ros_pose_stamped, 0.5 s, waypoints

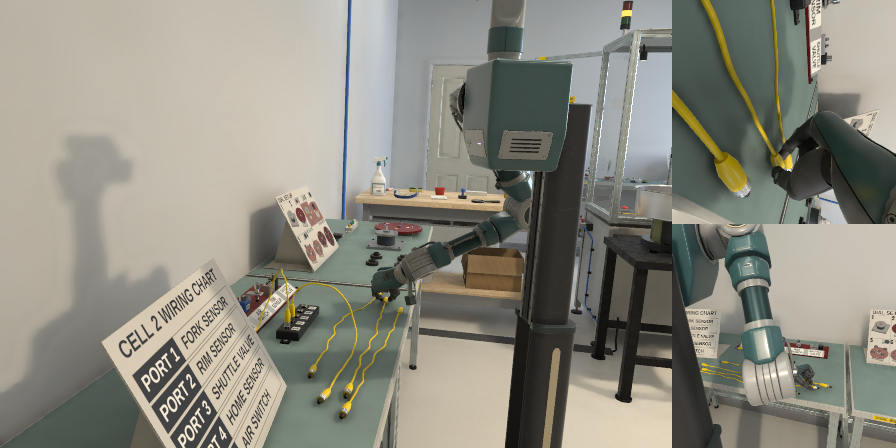R 227 -368 16, -18 -68 -71, 97 -25 0, 2, tips 15 35 123, 16 59 124, 7 46 62, -10 43 55, -22 42 50. Base. Camera 459 1193 535, -5 -98 -18, -100 4 3
pose: {position: {x: 0.2265, y: -0.3679, z: 0.0162}, orientation: {x: 0.733, y: 0.565, z: -0.301, w: 0.231}}
gripper: {position: 0.0023}
thumb: {thumb_x: 0.0148, thumb_y: 0.0350, thumb_z: 0.1229}
index: {index_x: 0.0159, index_y: 0.0590, index_z: 0.1241}
middle: {middle_x: 0.0068, middle_y: 0.0457, middle_z: 0.0619}
ring: {ring_x: -0.0098, ring_y: 0.0432, ring_z: 0.0554}
little: {little_x: -0.0220, little_y: 0.0422, little_z: 0.0502}
base: {forward: 0.0000, left: 0.0000, turn_left: 0.000}

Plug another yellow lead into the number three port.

pose: {position: {x: 0.2511, y: -0.3367, z: 0.0839}, orientation: {x: 0.745, y: 0.599, z: -0.232, w: 0.184}}
gripper: {position: 0.0000}
thumb: {thumb_x: 0.0169, thumb_y: 0.0482, thumb_z: 0.1185}
index: {index_x: 0.0182, index_y: 0.0458, index_z: 0.1190}
middle: {middle_x: 0.0068, middle_y: 0.0450, middle_z: 0.0626}
ring: {ring_x: -0.0101, ring_y: 0.0432, ring_z: 0.0556}
little: {little_x: -0.0216, little_y: 0.0420, little_z: 0.0507}
base: {forward: -0.0001, left: 0.0000, turn_left: 0.000}
